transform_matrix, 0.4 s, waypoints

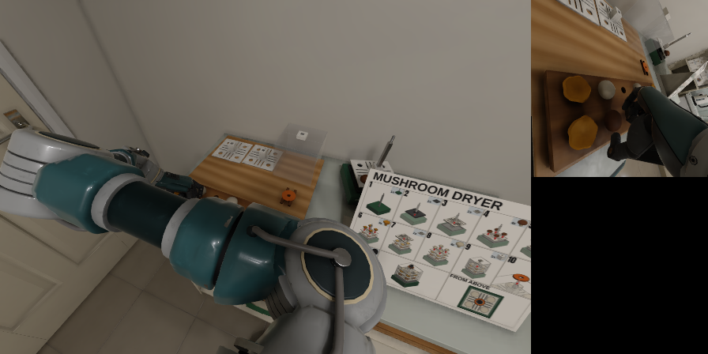R 494 -384 49, -17 17 -97, -72 -70 0, 30, tips 16 16 107, 16 78 108, 6 44 74, -10 41 66, -21 39 59. Base. Head -68 45. Camera 85 -78 614, 26 -65 -71, -93 -37 0
matrix: 0.675 -0.718 -0.172 0.494 -0.697 -0.696 0.172 -0.384 -0.243 0.004 -0.970 0.049; gripper: 0.030; thumb: 0.016 0.016 0.107; index: 0.016 0.078 0.108; middle: 0.006 0.044 0.074; ring: -0.010 0.041 0.066; little: -0.021 0.039 0.059
base: 0.000 0.000 0.000
head: -1.186 0.785

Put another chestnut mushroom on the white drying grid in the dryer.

matrix: 0.679 -0.712 -0.179 0.494 -0.692 -0.702 0.167 -0.385 -0.244 0.010 -0.970 0.029; gripper: 0.019; thumb: 0.016 0.023 0.107; index: 0.017 0.069 0.108; middle: 0.006 0.044 0.073
base: 0.000 0.000 -0.001
